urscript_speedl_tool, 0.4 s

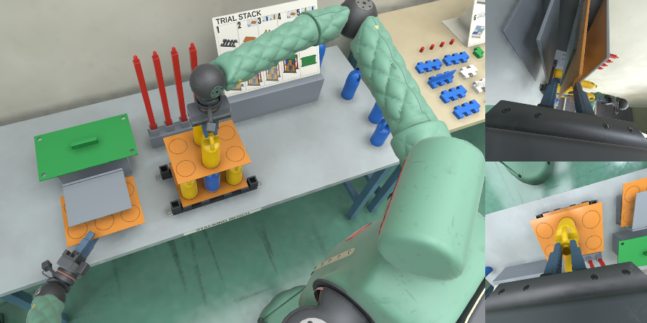R -57 894 658, 0 100 0, -94 0 -34, 17. L -436 1183 435, 41 0 91, 0 -100 0, 30. Base. Camera 1997, 4 85 53, 100 -4 0

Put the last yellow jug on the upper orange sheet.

speedl(in_tool([0.000, 0.000, 0.000, 0.00, 0.00, 0.00]), a=5) # right
rq_move(95) # right
speedl(in_tool([0.000, 0.000, 0.000, 0.00, 0.00, 0.00]), a=5) # left
rq_move(185) # left
set_base([0.000, 0.000, 0.000])
